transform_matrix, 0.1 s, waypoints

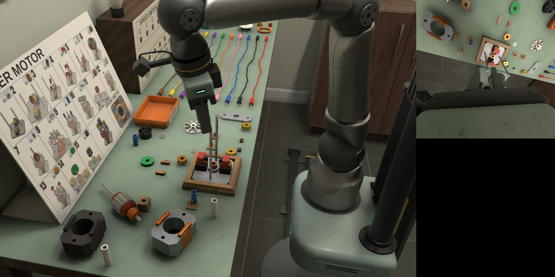R 351 242 175, -13 -12 -98, 40 -91 5, 25. Camera 210 873 597, 17 -80 -58, -98 -20 0
matrix: 0.905 0.404 -0.134 0.351 0.391 -0.913 -0.116 0.242 -0.169 0.053 -0.984 0.175; gripper: 0.025

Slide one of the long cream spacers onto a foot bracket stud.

matrix: 0.569 0.813 -0.124 0.328 0.772 -0.579 -0.263 0.298 -0.285 0.054 -0.957 0.130
